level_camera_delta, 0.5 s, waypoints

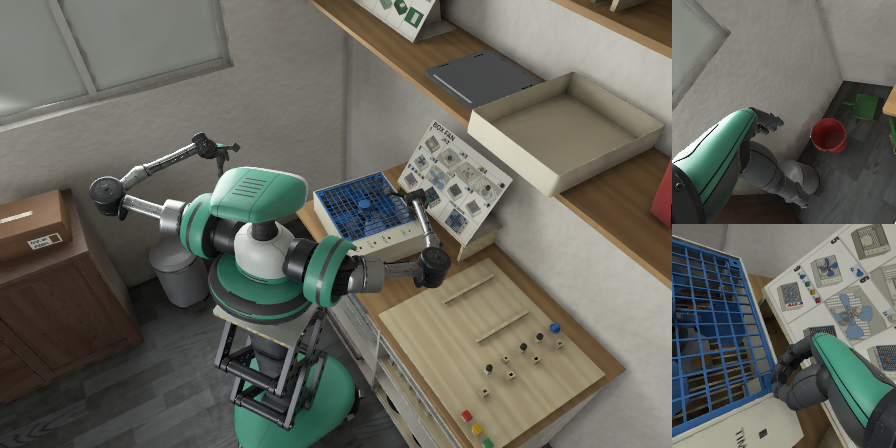R 292 1354 1271, -1 100 2, 36 -1 93, 12, tips 15 32 124, 23 58 125, 6 59 125, -10 43 56, -22 42 51. L -426 1175 1338, 0 100 0, 0 0 -100, 96, tips 15 12 123, 21 -106 124, 4 -106 125, -13 -107 122, -28 -104 102. Base. Camera 2271, 0 74 67, 100 1 0

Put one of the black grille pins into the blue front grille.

R500508500500500500488t501508498i500495498m500496498r500500500l501499501 L500500500 B500500500
